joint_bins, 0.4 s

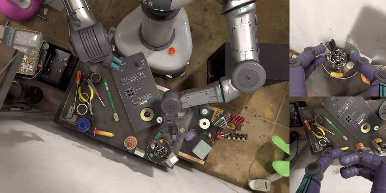R joints 151 3 38 90 -21 -69 -49, 322 -46 379, 0 0 -100, 0 100 0, 0, tips 0 0 96, 8 7 72, -8 7 72. L joints 76 40 78 93 18 66 15, 482 201 175, 79 25 -57, 35 -93 8, 29, tips 0 20 96, 8 -19 97, -8 -20 97. Torso joints 65. Camera 417 100 989, -8 -3 -100, -36 93 0

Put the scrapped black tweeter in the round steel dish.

128 128 128 128 128 128 128 0 128 128 128 128 128 128 128 128 128 125 135 143 137 165 151 131 109 128 130 128 128 126 128 128 126 128 128
